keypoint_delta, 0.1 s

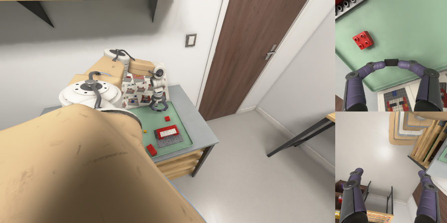R 332 193 -110, 0 100 0, -53 0 84, 126, tips 0 -74 146, 0 74 147. L -61 572 559, -1 100 1, -100 -1 9, 25, tips 0 22 130, 0 -20 131. Base. Head 58 46. Camera 613, 0 72 69, 100 0 0

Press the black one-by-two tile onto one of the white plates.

R500500500501500499501500499 L508492448517499495487499504t500499499i500502499 B500500500
